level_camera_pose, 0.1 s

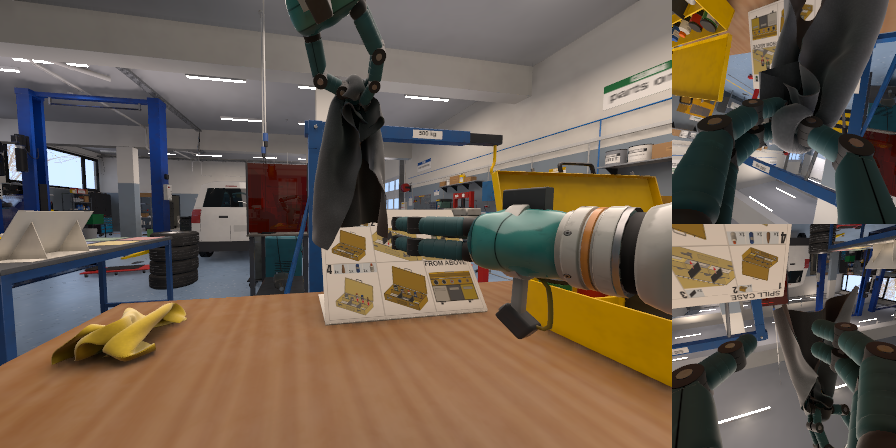R 114 25 300, -44 0 90, -90 0 -44, 50, tips 0 -34 145, 12 33 147, -12 33 147. L 34 -172 335, 41 60 69, -91 21 36, 0, tips 0 8 143, 12 -7 145, -12 -6 145. Base. Head 12 3. Camera 1108, 0 5 100, 100 0 0
R529506325456500590410500456050t500500500i500500500m500500500 L508457334541560569409521536000t500500500i500500500m500500500 B500500500 E500500

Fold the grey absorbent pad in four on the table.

R525504329456500590410500456050 Lt500490495i500509496m500506497 E500501
